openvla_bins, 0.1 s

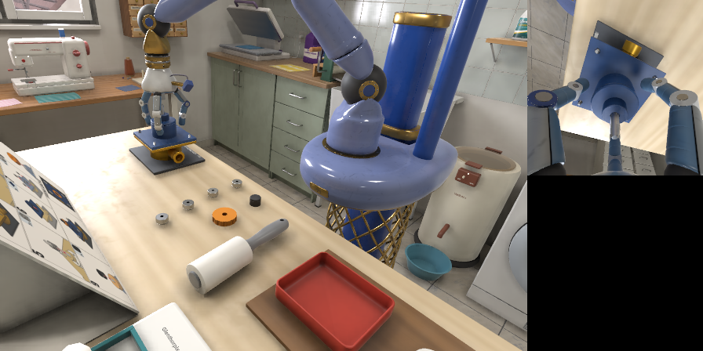R -273 -141 869, -6 88 48, -83 22 -52, 83, tips 0 -50 146, 43 25 147, -43 25 147. Base. Camera 410, 6 -88 -48

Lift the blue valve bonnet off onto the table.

128 128 128 128 128 128 140 128 130 128 126 127 128 130 127 128 128 128 128
